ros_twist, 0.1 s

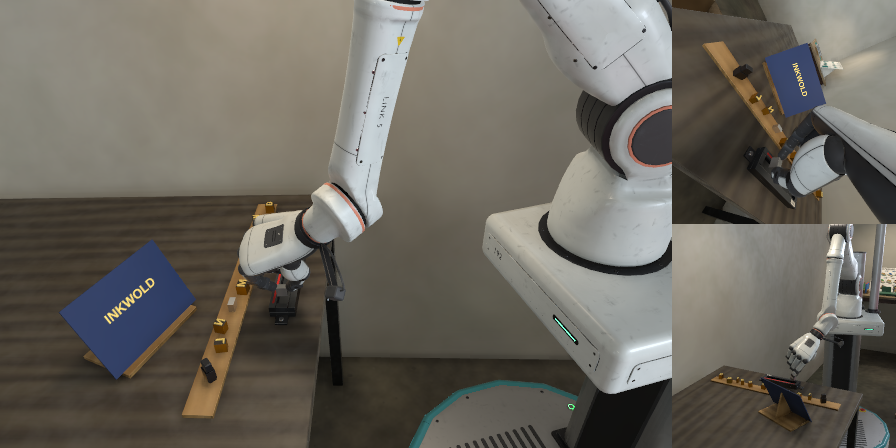R 503 -252 64, -12 -44 -89, 95 -30 2, 5, tips 22 47 176, 23 84 178, 9 64 89, -14 61 79, -31 59 72. Camera 541 451 663, -18 -81 -56, -97 25 -5

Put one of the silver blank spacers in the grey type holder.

twist: {linear: {x: 0.000, y: 0.000, z: 0.000}, angular: {x: 0.00, y: 0.00, z: 0.00}}
gripper: {position: 0.000}
thumb: {thumb_x: 0.000, thumb_y: 0.000, thumb_z: 0.000}
index: {index_x: 0.000, index_y: 0.000, index_z: 0.000}
middle: {middle_x: 0.000, middle_y: 0.000, middle_z: 0.000}
ring: {ring_x: 0.000, ring_y: 0.000, ring_z: 0.000}
little: {little_x: 0.000, little_y: 0.000, little_z: 0.000}
